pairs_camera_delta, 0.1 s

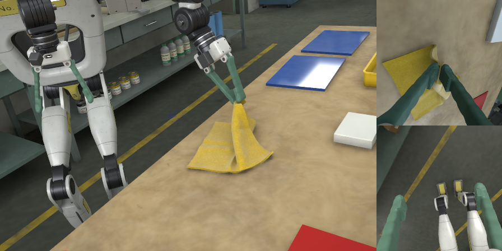R -340 -63 1045, 13 88 47, -98 20 -10, 124. L 136 -76 1041, 51 86 6, 56 -28 -78, 3. Camera 1349, -13 -88 -47

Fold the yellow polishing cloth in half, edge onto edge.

R: position x=+0 y=+0 z=+0 | L: position x=-16 y=+14 z=+19 rotation rx=+0.1 ry=+0.0 rz=+0.0 grip=-3
